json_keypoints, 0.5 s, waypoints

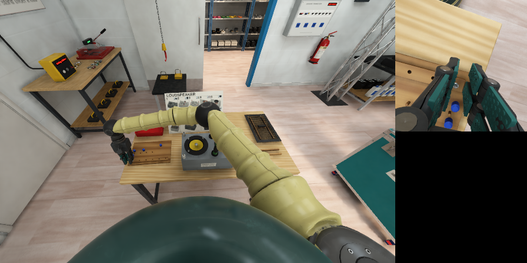R 571 374 69, -22 -1 -98, 0 100 -1, 18. Base. Head -5 48. Camera 129 -6 775, 67 -6 -74, -9 -100 0
{"arm": {"points": [596.9, 375.5, 185.6, 570.6, 355.4, 68.7, 570.6, 393.3, 68.3]}, "base": [0.0, 0.0, 0.000], "head": [-0.087, 0.838]}

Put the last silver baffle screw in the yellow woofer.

{"arm": {"points": [602.4, 373.6, 157.5, 576.4, 353.8, 40.5, 576.4, 391.7, 40.2]}, "head": [-0.086, 0.838]}
